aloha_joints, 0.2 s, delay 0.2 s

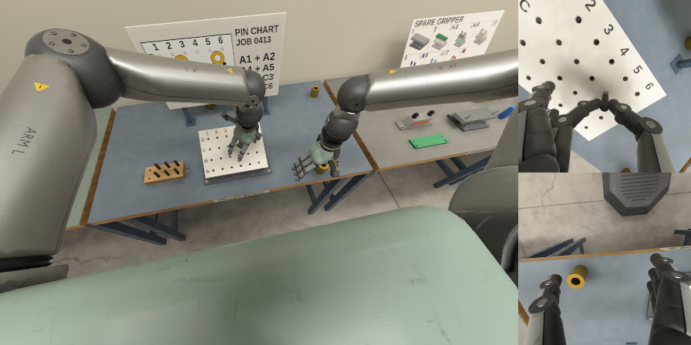R joints 108 57 -125 127 -68 -4 66, 402 -284 944, 0 0 -100, 0 100 0, 126, tips 0 -75 145, 23 74 147, 0 74 147, -23 74 147. L joints 99 -3 -114 85 -67 -10 -46, 576 -54 956, 35 4 -94, 68 -70 22, 7, tips 0 13 145, 23 -78 145, 0 -12 146, -23 -78 145. Torso joints 804. Base. Camera 120 -15 1513, 48 -9 -87, -20 -98 0
[1.721, -0.046, -1.995, 1.477, -1.176, -0.173, -0.811, 0.06, 0.000, 0.013, 0.145, 0.023, -0.078, 0.145, 0.000, -0.012, 0.146, -0.023, -0.078, 0.145, 1.877, 0.993, -2.190, 2.212, -1.183, -0.077, 1.153, 1.00, 0.000, -0.075, 0.145, 0.023, 0.074, 0.147, 0.000, 0.074, 0.147, -0.023, 0.074, 0.147, 0.804, 0.000, 0.000, 0.000]

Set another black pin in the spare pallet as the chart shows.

[1.711, -0.050, -2.002, 1.462, -1.167, -0.177, -0.821, 0.00, 0.000, 0.008, 0.142, 0.023, -0.078, 0.145, 0.000, -0.002, 0.143, -0.023, -0.078, 0.145, 1.877, 0.993, -2.190, 2.212, -1.183, -0.078, 1.153, 1.00, 0.000, -0.075, 0.145, 0.023, 0.074, 0.147, 0.000, 0.074, 0.147, -0.023, 0.074, 0.147, 0.804, 0.000, 0.000, 0.000]
